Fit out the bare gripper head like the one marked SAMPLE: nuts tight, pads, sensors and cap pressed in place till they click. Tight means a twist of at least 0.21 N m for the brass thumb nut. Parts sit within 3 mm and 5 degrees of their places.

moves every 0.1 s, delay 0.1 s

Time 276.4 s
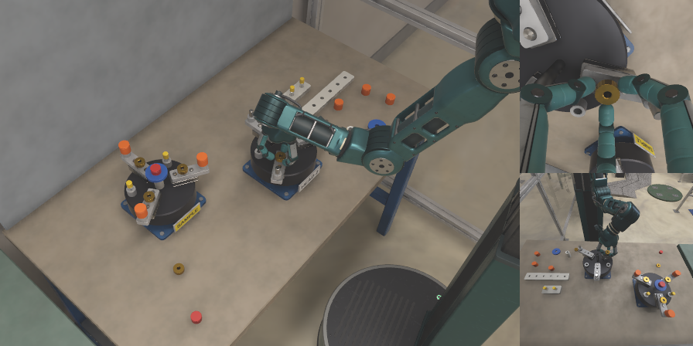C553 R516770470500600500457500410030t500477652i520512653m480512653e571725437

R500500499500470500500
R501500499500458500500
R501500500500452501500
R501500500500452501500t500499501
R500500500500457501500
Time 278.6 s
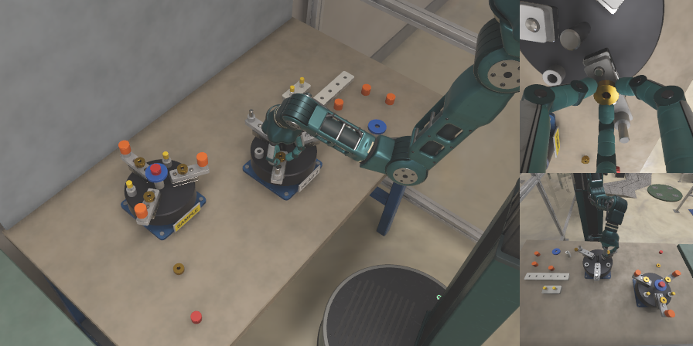C553 R517770469500600500543500410023t500480652i517510652m484509652e585731434

R500499500500534500500
R500499500500534500500
R500499500500533500500
R500499500500533500500
R500499500500533500500
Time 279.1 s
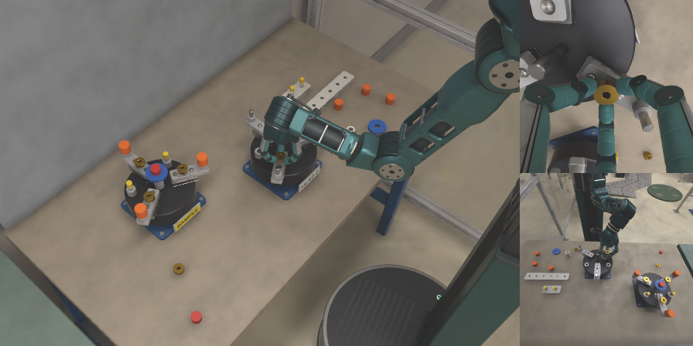C553 R516770469500600500484500401023t500480652i517510652m484509652e577728435

R500499500500525500500
R500499500500512499500
hold
R500499500500500500500
Ri489493494m510494495
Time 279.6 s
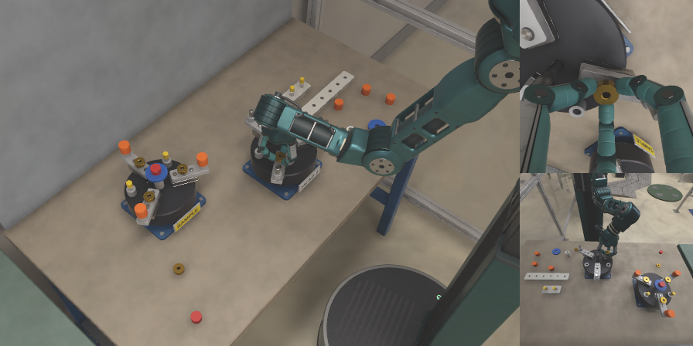C553 R516770470500600500456500410023t500480652i517510652m484509652e571725437

Rt500504499i495496498m505497498
Rt500499500i500500501m499500500
Ri501500500
Rt500498500i501501500m499501500
Rt500498500i502501499m498501500
Rt500497499i502501499
Rt500499500
Ri502501500m497501500
R501500499500491500500
R501500499500477500500
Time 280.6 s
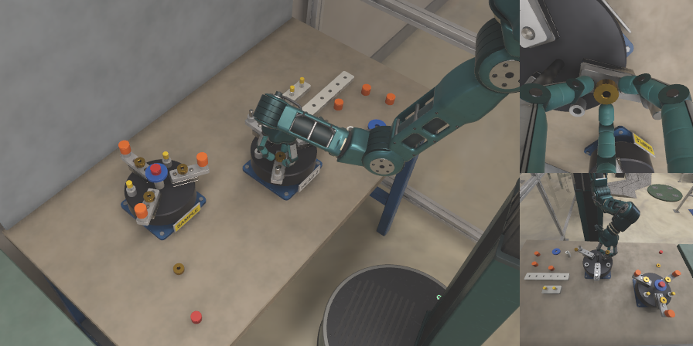C553 R516770470500600500457500410031t500476652i521512652m480511653e571725437

R501500500500463500500t500499500
R500500500500454500500
R500500500500452500500
R500500500500452501500
R501500500500465501500
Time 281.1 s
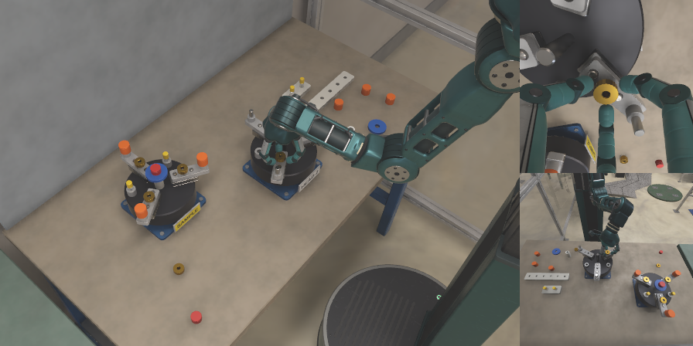C553 R516770469501600500520499402033t500475652i522512652m479512653e581729435

R502500500501484501500
R501500500500496500500
hold
hold
Rt500501500m501499500
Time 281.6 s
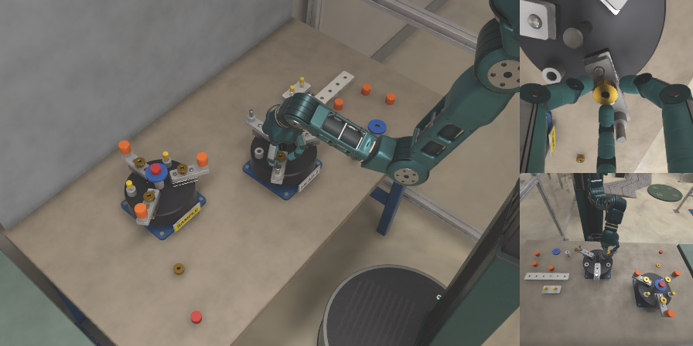C553 R517770469500600500550500414033t500475652i522512652m479512653e586731434

Rt500505500i496498500m505497500
hold
Rt500505500i496497500m505497500
Rt500500499i495497500m501499500
R501500500500508500500t500500499
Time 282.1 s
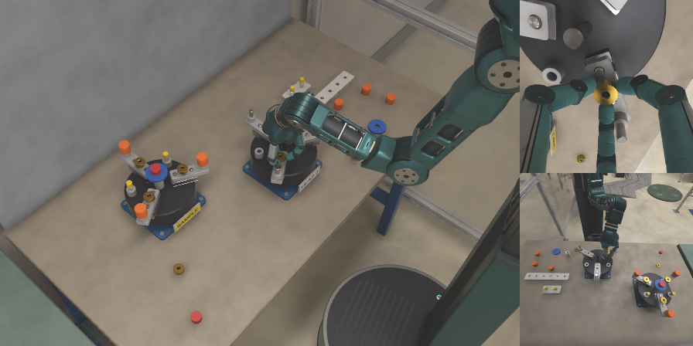C553 R517770469500600500550500413025t500479653i518510653m482510653e586731434

R501500500500521500500t500505498i496498498m506496497
R500501500500531500500t500511497i491495495m513493494
R500501500500534500500t500512496i490494494m515491492
R500500500500534500500
R500500500500533499500i490494494
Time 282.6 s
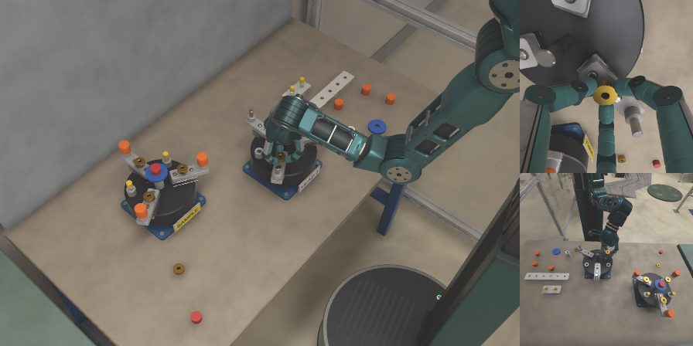C553 R517770469499600500508500400023t500480653i516509652m483510653e581729435

R500500501500533499500i489494494m515491492
R500500501500533499500t500511495m515491492
R501499501500525500500m515490492
R501499501500512500500t500512495i487493493m516490491
Rm517489491
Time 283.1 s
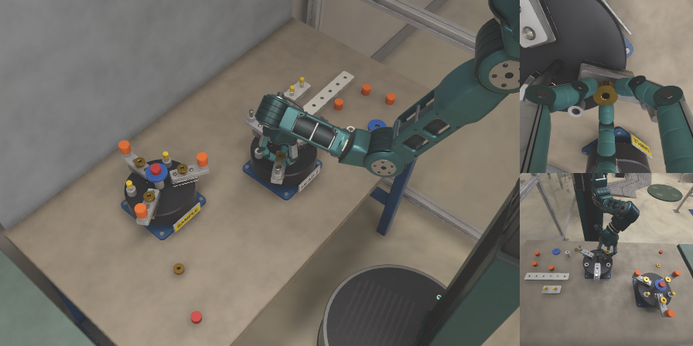C553 R517770469499600500457500410022t500480652i516509652m483510653e572726437

Rt500513495i485492492m518489490
Rm518489490
Rt500506498i493496497m509494496
Rt500499500i501500500m500500501
Rm499500500
Rt500498500i501501500m499501500
Rt500498500i502501500m499501499
Rt500497500i503502500m498501499
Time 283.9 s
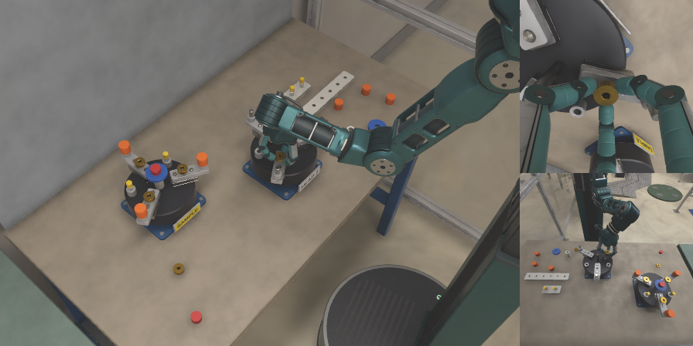C553 R517770470500600500456500410026t500479653i518510653m481511654e572725437

Rm498501499
hold
hold
hold
R500500500500491500500
R500501500500477500500
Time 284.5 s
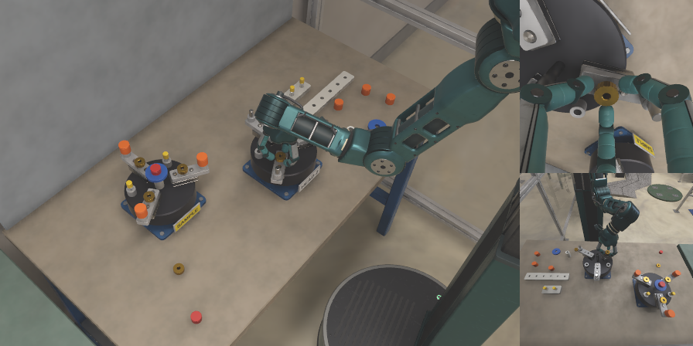C553 R517770470500600500456500410032t500476653i521512653m478513653e572726437

R500501499500463500500
R500500499500454500500
R500499500500451500500
R500500500500452501500
R500500500500465501500
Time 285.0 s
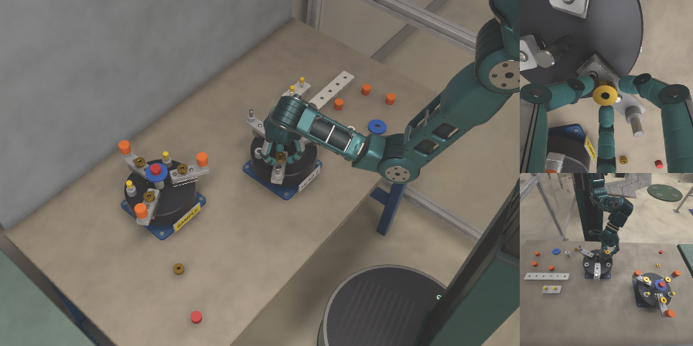C553 R517770469501600500521500402032t500476653i521512653m478513653e581729435

R500500501501484501500
hold
R500500500500500500500
hold
Rt500501500i499500500m501499500
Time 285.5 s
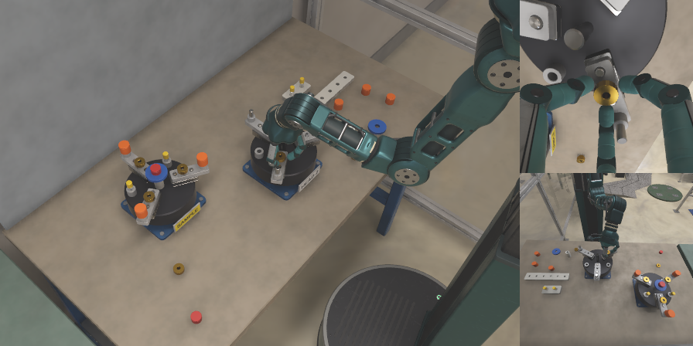C553 R517770469500600500551500414032t500476653i521512653m478513653e586731434

Rt500506500i495497500m505497500
hold
Rt500506500i495497500m505497500
Rt500500499m501499499
R501500499500508500500t500507497i493496497m508496497
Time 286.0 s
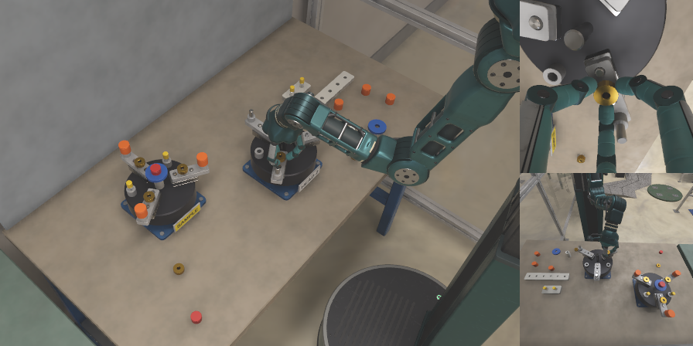C553 R517770470500600500550500414025t500479654i517510653m482511653e586731434

R501500499500522500500t500512495i487493493m514492493
R500500499500531500500t500516493i484491490m518490490
R500500500500533500500
R500500500500533500500
R500499500500533500500i485491492
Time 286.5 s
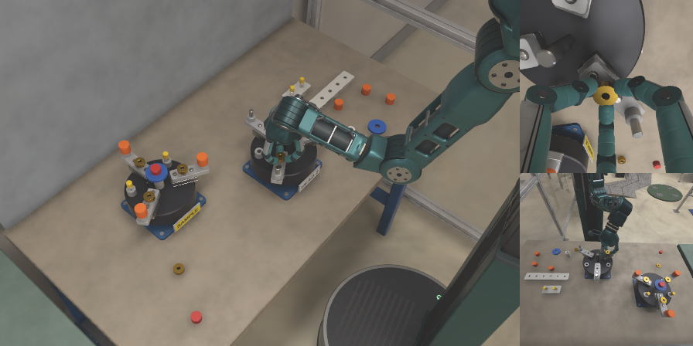C553 R517770469499600500508500400022t500480653i516509652m483510652e581729435

R500499500499533499500
R500500500499533499500
R501499500500525500500
R501499500500512500500
hold
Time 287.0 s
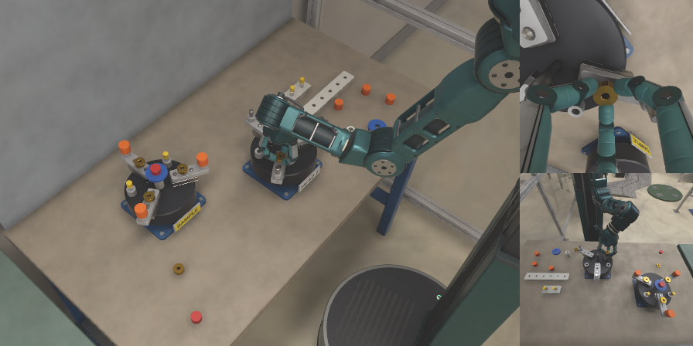C553 R517770469499600500457500410022t500480653i516509652m483510652e573726437

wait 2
Rt500514494i486492492m516490491
Rt500507497i493496496m508495496
Rt500499500i500500501m500500501
Ri501500500m499500500
Rt500498500i501501500m499501500
Rt500498500i502501499m499501499
Rt500497499i503502499m498501499
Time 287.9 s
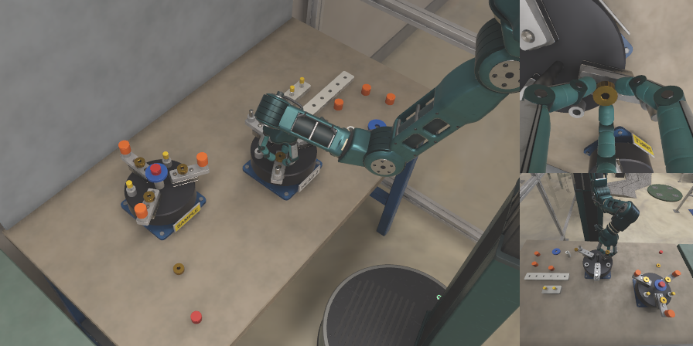C553 R517770469500600500457500410027t500478653i517510653m480511653e572726437

Rt500497500m497502499
Ri502501500m498501500
Ri502501500m499500500
Ri501501501
R500500500500491500500
R500500500500477500500
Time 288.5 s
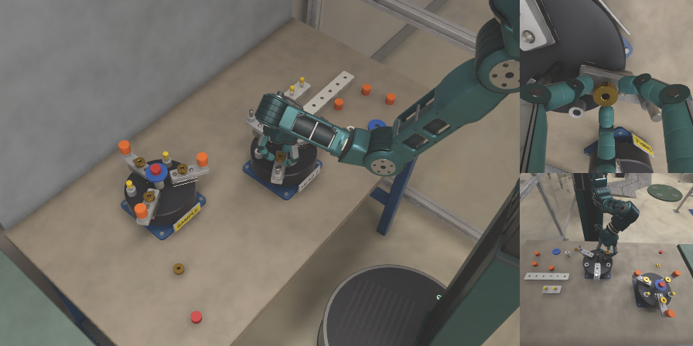C553 R517770469500600500457500410033t500475653i521512652m478513652e572726437

R500500500500463500500
R500500500500455500500
R501500500501452501500
R501500500501452501500
R500500501500465501500
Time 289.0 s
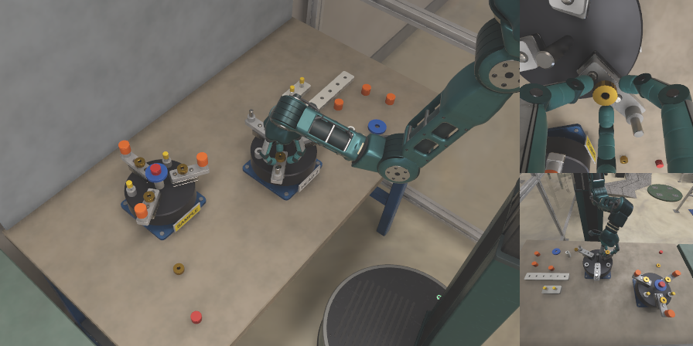C553 R517770469500600500520500402033t500475653i521512653m478513652e582730435

R499500501500484500500
R499500501500496500500
hold
hold
Rt500502500i499499500
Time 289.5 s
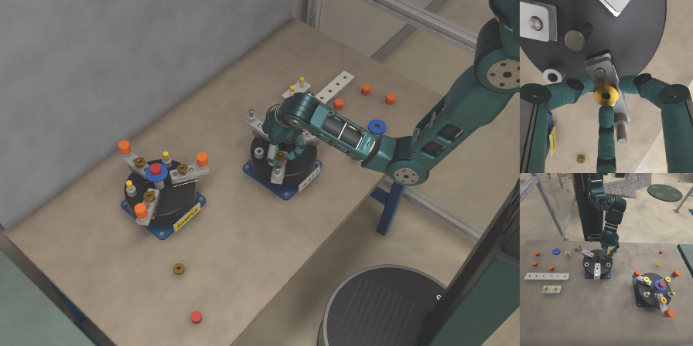C553 R517770470500600500550500414033t500475653i521512653m478513652e586731434

Rt500506500i495497500m504498500
hold
Rt500506500i495497500m504498500
Rt500501500i495497500m505497500
Rt500505498i495497498m505497498
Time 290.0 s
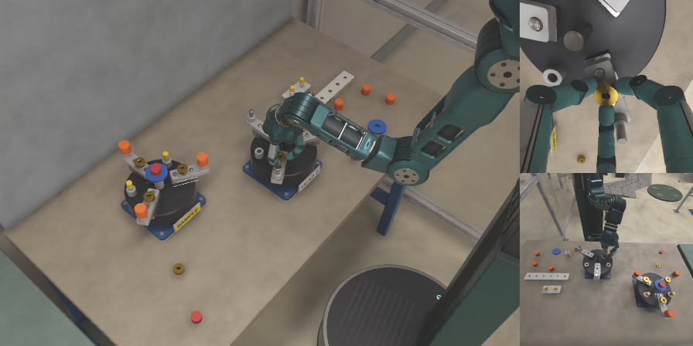C553 R517770470500600500550500413025t500480654i517510653m481511653e586731434

Rt500510495i489493493m511494494
Rt500515493i483490490m516491491
Ri483490490m516491491
R500499499500508500500
R500499499500522500500
R500500500500531500500
